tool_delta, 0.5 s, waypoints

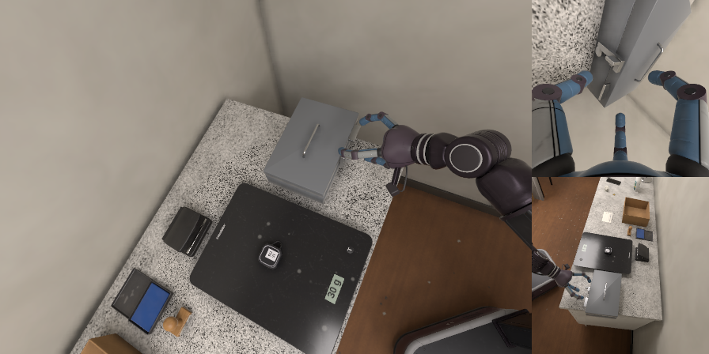R 112 610 327, -62 62 48, -49 -78 38, 89, tips 0 -52 147, 45 26 147, -45 26 146. Camera 726, -18 91 38, 98 19 0

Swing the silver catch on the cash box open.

R520522536500501499499t500500500i500500500m500500500
